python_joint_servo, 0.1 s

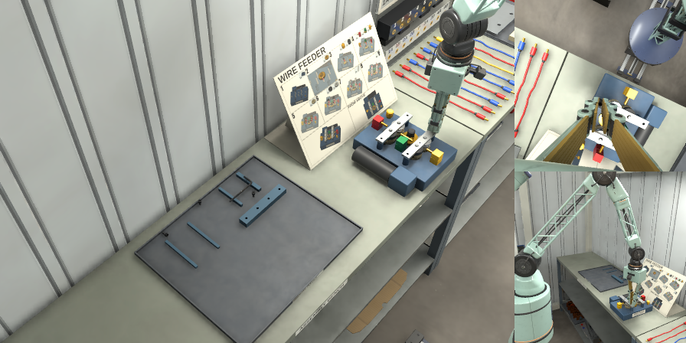R joints 25 38 122 -1 20 138, 608 -278 893, 0 -1 -100, -29 96 0, 8. Torso joints 146. Base. Camera 123 929 2099, 46 -46 -76, -73 -69 -3
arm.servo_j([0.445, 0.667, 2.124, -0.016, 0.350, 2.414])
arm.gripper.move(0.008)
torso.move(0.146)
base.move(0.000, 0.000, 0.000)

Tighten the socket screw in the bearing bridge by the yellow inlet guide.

arm.servo_j([0.445, 0.665, 2.122, -0.016, 0.354, 2.764])
arm.gripper.move(0.000)
